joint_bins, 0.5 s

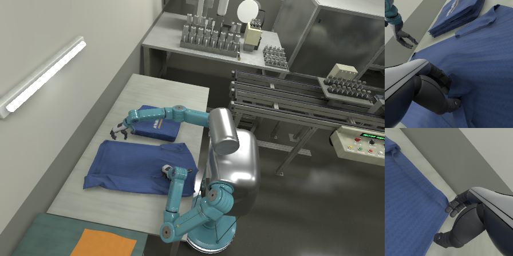R joints 91 18 -75 47 63 -56 20, 745 -174 77, 0 0 -100, 98 18 0, 50, tips 15 15 124, 21 79 125, 4 79 125. L joints 50 25 -63 137 26 -94 42, 371 19 36, 0 0 -100, -77 64 0, 21, tips 15 -28 125, 21 -64 126, 4 -64 126. Torso joints 223. Base. Camera 267 682 1219, 1 -69 -73, -98 -15 13

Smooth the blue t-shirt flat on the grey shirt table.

128 128 128 128 128 128 128 133 128 128 128 128 128 128 128 128 128 128 128 128 128 128 128 128 2 128 122 128 128 136 128 128 136 128 128 128 128 128
